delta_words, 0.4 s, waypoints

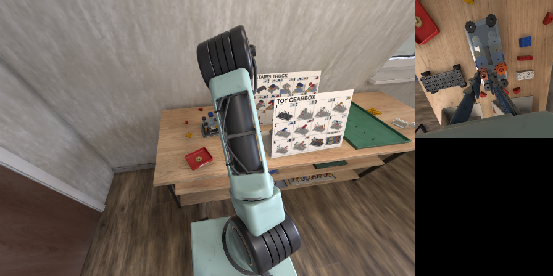R 110 491 609, 0 100 0, -26 0 97, 20. Base. Head -8 48. Camera 605, 0 74 67, 100 0 0

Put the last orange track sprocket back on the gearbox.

R down 3 tipaway 0 close 9 E501499
